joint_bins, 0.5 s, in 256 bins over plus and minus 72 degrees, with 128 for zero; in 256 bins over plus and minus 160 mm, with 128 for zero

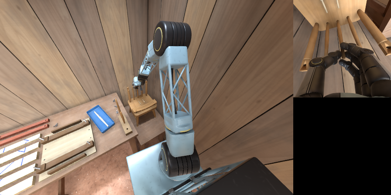R joints 14 35 11 109 15 4 -102, 833 -40 458, 54 6 -84, 13 98 16, 6, tips 0 -13 175, 30 2 175, 0 16 179, -30 1 175. Torso joints 530. Camera 14 174 1161, 63 -25 -73, -37 -93 0

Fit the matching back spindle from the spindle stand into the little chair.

128 128 128 128 128 128 128 19 128 118 130 128 131 128 128 145 133 128 131 128 128
